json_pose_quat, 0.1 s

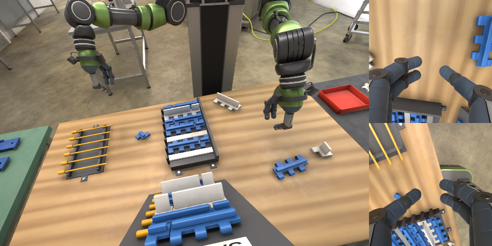R 328 -381 193, -9 -1 -100, -99 -13 9, 27, tips 0 -22 145, 12 21 146, -12 21 146. L 386 239 121, -8 -3 -100, 94 34 -9, 26, tips 0 22 145, 12 -21 146, -12 -21 147. Base. Camera 791 58 576, -61 -20 -77, -19 98 -10
{"right": {"position": [0.328, -0.381, 0.193], "rotation": [0.034, 0.750, -0.660, -0.029], "gripper": 0.027, "thumb": [0.000, -0.022, 0.145], "index": [0.012, 0.021, 0.146], "middle": [-0.012, 0.021, 0.146]}, "left": {"position": [0.386, 0.239, 0.121], "rotation": [0.026, -0.572, -0.819, 0.035], "gripper": 0.026, "thumb": [0.000, 0.022, 0.145], "index": [0.012, -0.021, 0.146], "middle": [-0.012, -0.021, 0.147]}, "base": [0.000, 0.000, 0.000]}

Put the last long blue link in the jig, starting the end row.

{"right": {"rotation": [0.035, 0.750, -0.660, -0.028], "gripper": 0.026}, "left": {"position": [0.399, 0.251, 0.112], "rotation": [0.026, -0.565, -0.824, 0.035]}}
